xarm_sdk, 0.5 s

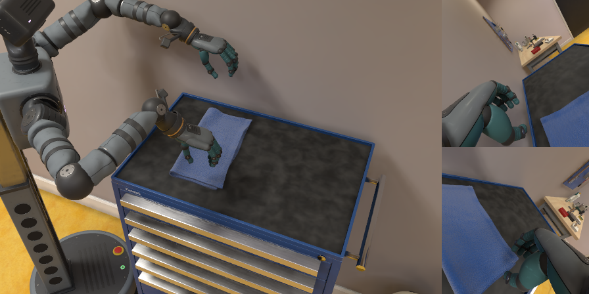R 442 -339 86, 2 -1 -100, 97 -23 2, 40, tips 15 19 124, 21 74 125, 4 75 125, -13 75 122, -27 77 109. L 602 -100 181, 29 -26 -92, -69 61 -39, 41, tips 15 -19 124, 21 -75 125, 4 -75 125, -12 -75 121, -28 -77 109. Camera 166 -1200 964, 27 68 -68, 93 -36 0
right.set_servo_cartesian([441.6, -339.0, 86.4, 178.7, 0.3, 76.6])
right.set_gripper_position(355)
right.move_thumb(15.0, 19.4, 124.5)
right.move_index(21.0, 74.2, 125.4)
right.move_middle(3.7, 74.8, 125.0)
right.move_ring(-12.7, 74.9, 121.6)
right.move_little(-27.3, 76.9, 109.2)
left.set_servo_cartesian([602.4, -100.4, 181.0, -156.9, 0.0, -131.5])
left.set_gripper_position(360)
left.move_thumb(15.1, -18.9, 124.0)
left.move_index(21.1, -74.5, 125.2)
left.move_middle(4.3, -74.6, 125.0)
left.move_ring(-12.4, -74.6, 121.2)
left.move_little(-28.0, -76.5, 108.9)

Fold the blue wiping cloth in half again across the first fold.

right.set_servo_cartesian([437.1, -334.5, 88.4, 179.2, 0.4, 97.0])
right.move_thumb(14.8, 19.5, 124.4)
right.move_index(20.7, 74.8, 125.6)
right.move_middle(3.7, 75.3, 124.8)
right.move_ring(-12.7, 75.0, 121.6)
right.move_little(-27.0, 76.2, 109.2)
left.set_servo_cartesian([586.0, -84.7, 214.4, -161.5, -0.1, -131.5])
left.move_thumb(15.0, -19.0, 124.0)
left.move_index(21.4, -74.5, 125.1)
left.move_ring(-13.0, -74.9, 121.1)
left.move_little(-27.9, -76.6, 108.9)
